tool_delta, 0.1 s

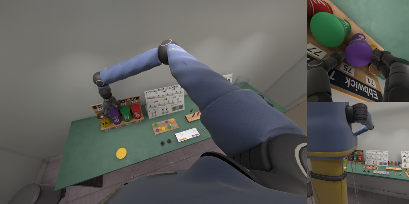R -357 730 539, -11 99 9, -61 0 -79, 78, tips 0 -49 177, 15 52 178, -15 51 178. Base. Camera 937, 0 75 66, 100 0 0

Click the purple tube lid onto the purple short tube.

R500500502500500500485t500515498i500488499m500489499 B500500500
